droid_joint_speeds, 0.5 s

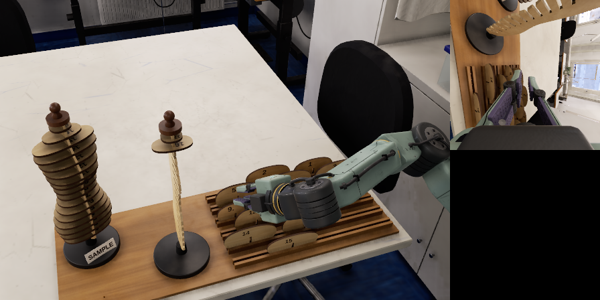R joints -51 117 -79 94 62 -104 9, 245 627 233, 55 61 -57, 50 30 81, 12. Torso joints 618. Base. Camera -487 493 950, 76 18 -62, 23 -97 0

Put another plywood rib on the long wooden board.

[-0.43, 0.02, -0.22, -0.31, -0.73, -0.11, -0.30, 0.90, -0.001, 0.000, 0.000, 0.000]
